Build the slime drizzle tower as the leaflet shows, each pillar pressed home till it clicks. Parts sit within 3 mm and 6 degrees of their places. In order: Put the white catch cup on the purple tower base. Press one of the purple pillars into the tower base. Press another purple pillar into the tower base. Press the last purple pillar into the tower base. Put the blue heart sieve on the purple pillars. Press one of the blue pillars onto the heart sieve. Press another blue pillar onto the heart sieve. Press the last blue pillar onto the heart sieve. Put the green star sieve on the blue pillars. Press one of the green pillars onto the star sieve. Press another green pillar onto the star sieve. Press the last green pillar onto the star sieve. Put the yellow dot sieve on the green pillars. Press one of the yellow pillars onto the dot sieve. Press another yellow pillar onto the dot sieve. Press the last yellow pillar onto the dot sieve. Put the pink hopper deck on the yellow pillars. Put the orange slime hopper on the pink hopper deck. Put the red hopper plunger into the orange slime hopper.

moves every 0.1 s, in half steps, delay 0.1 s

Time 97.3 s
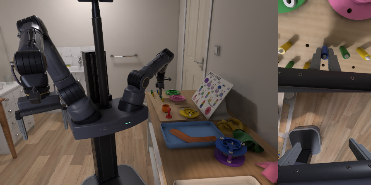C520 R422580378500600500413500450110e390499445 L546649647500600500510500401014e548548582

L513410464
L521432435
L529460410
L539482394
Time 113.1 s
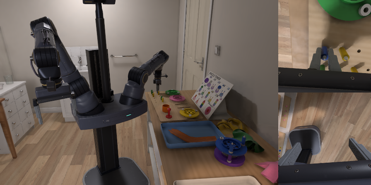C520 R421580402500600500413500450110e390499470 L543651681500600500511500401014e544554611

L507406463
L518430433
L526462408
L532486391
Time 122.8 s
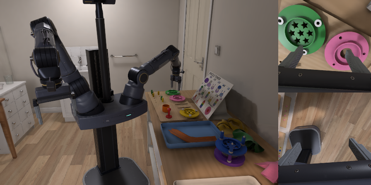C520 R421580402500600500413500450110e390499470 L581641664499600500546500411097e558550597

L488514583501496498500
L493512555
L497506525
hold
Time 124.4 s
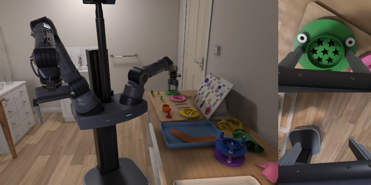C520 R421580402500600500413500450110e390499470 L580655676500600500548500412095e552569608

L498500499500500500460
L500500500500500500490
L500500500500500500490
L498494499500500500490
L498468499
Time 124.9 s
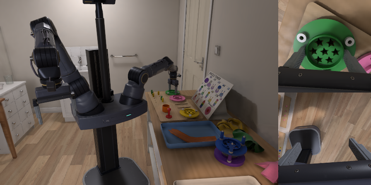C520 R421580402500600500413500450110e390499470 L580655676500600500548500412085e552569608

L497436501
L497402501
L496390498
L499400497
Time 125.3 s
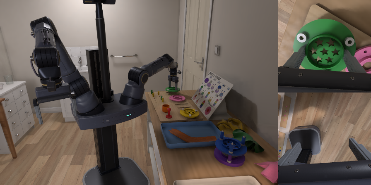C520 R421580402500600500413500450110e390499470 L579640677500600500548500412085e552558606

L499422497e499466488
L498454499
hold
hold
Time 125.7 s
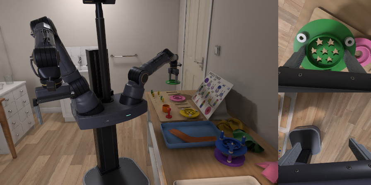C520 R421580402500600500413500450110e390499470 L580627676500600500548500412085e551553605

hold
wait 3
L496498498
hold
hold
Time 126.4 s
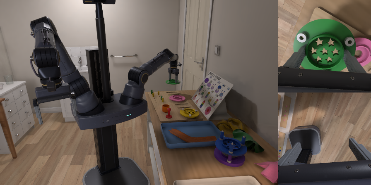C520 R421580402500600500413500450110e390499470 L579627676500600500548500412085e551553605

hold
L503496466500498500500
L509496433500496500500
L513492402501494498500
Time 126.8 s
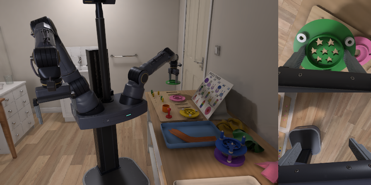C520 R421580402500600500413500450110e390499470 L580627670500600500549500413085e554547599

L513492388500494500500
L514492382500494500500
L515494385499494502500
L516496383499492502500
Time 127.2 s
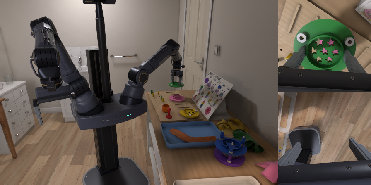C520 R421580402500600500413500450110e390499470 L583626646500600501553500415085e558532581

L517496381499492502500
L516494383500492500500
L514492386498494499500
L512492381498494499500
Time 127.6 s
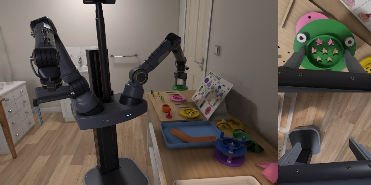C520 R421580402500600500413500450110e390499470 L587626622500600501558500418085e555521567

L513494379500494500500
L513498384500492500500e481470444
L514500382497492501500
L514500386497494501500
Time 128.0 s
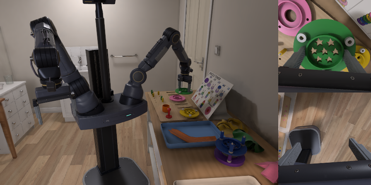C520 R421580402500600500413500450110e390499470 L590626596500600500562500421085e551513555

L515496389500494500500
L515494389500494500500
L516494387500492500500
L515498385498492499500
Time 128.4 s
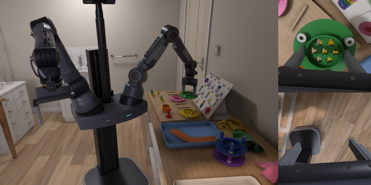C520 R421580402500600500413500450110e390499470 L593625572500600501566501425085e546509546

L511500387498494499500
L513498388498494499500
L514498386500492500500
L516498387500492500500
